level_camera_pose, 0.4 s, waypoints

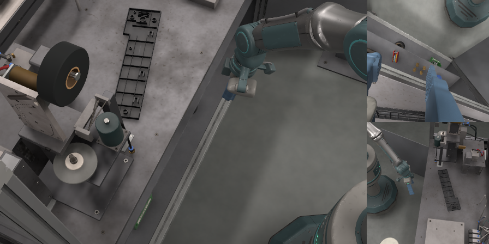R 90 1139 653, -20 98 -2, -21 -6 -98, 90. Camera 1968, -3 89 45, 100 3 0
R522785413480598498479494402090

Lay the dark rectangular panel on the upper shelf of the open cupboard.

R482779421449585488516495401090
